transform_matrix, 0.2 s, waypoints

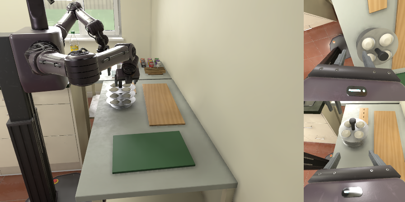R 429 -70 1073, 0 70 -71, 100 -1 0, 90. L 344 194 1051, 0 0 -100, 86 -50 0, 50. Base. Camera 237 -1154 1474, 27 87 -42, 96 -29 1
right matrix: 0.004 1.000 0.003 0.429 0.710 -0.005 0.704 -0.070 0.704 -0.001 -0.710 1.073; gripper: 0.090
left matrix: 0.502 0.865 0.004 0.344 0.865 -0.502 -0.003 0.194 -0.001 0.004 -1.000 1.051; gripper: 0.050
base: 0.000 0.000 0.000

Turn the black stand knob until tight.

right matrix: 0.005 1.000 0.003 0.429 0.711 -0.005 0.704 -0.070 0.704 -0.001 -0.711 1.073
left matrix: 0.393 0.919 0.003 0.327 0.919 -0.393 -0.002 0.208 -0.001 0.004 -1.000 1.046
